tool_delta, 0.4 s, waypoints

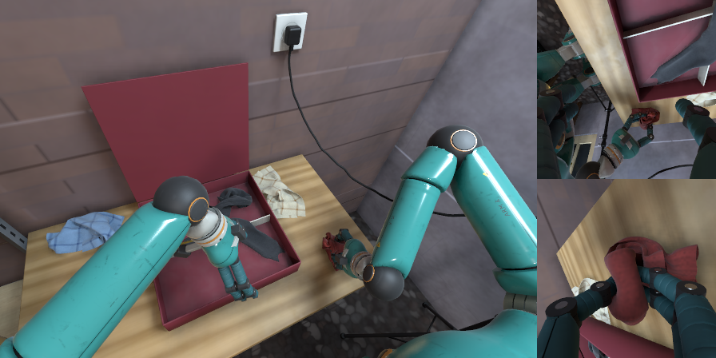R 250 658 339, -4 73 68, 3 68 -73, 9, tips 0 -13 144, 12 13 145, -12 14 146. L -6 515 220, 37 93 5, -14 0 99, 110, tips 0 64 146, 12 -63 147, -12 -63 147. Base. Camera 1447, 6 75 65, 100 -8 0

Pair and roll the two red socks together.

R500501500499500500499t500501500i500500501m500499500 L500500500t500500500i500500500m500500500 B500500500
